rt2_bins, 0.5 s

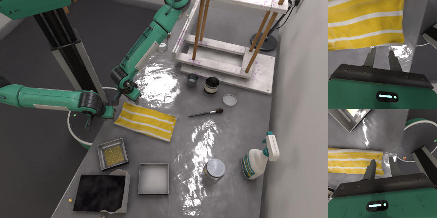R 491 80 74, -11 19 -97, -56 -82 -10, 35. L 449 219 84, -6 13 -99, -89 -46 0, 35. Camera 1034 119 948, -47 21 -86, 43 90 -1

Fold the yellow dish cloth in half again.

0 126 131 120 127 150 85 174 97 98 113 132 122 172 173
